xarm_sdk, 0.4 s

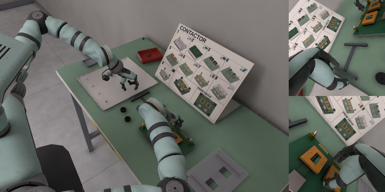R 578 -71 919, 1 -5 -100, 100 6 0, 54, tips 12 6 104, 18 72 105, 4 73 106. L 539 193 951, 0 0 -100, -91 41 0, 22, tips 13 -16 104, 13 -64 106, 5 -36 63. Base. Camera 211 -488 1647, 36 61 -70, 86 -51 0
right.set_servo_cartesian([577.9, -71.3, 918.6, 179.9, 2.6, 93.6])
right.set_gripper_position(567)
right.move_thumb(12.5, 6.2, 104.5)
right.move_index(17.9, 72.1, 105.3)
right.move_middle(3.6, 72.9, 105.6)
left.set_servo_cartesian([539.4, 193.4, 950.7, 179.8, -0.1, -114.4])
left.set_gripper_position(227)
left.move_thumb(12.9, -15.7, 104.2)
left.move_index(12.7, -63.5, 105.6)
left.move_middle(5.4, -36.2, 62.7)
base.move(0.0, 0.0, 0.0)

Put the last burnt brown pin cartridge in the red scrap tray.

right.set_servo_cartesian([574.8, -36.6, 915.5, 179.8, 0.4, 93.6])
right.move_thumb(12.5, 5.9, 104.5)
right.move_index(17.9, 72.3, 105.3)
right.move_middle(3.6, 73.1, 105.6)
left.set_servo_cartesian([539.3, 193.2, 950.8, 179.8, -0.1, -114.4])
left.set_gripper_position(221)
left.move_thumb(13.0, -16.5, 104.1)
left.move_middle(5.4, -36.2, 62.8)
base.move(0.1, -0.1, 0.0)
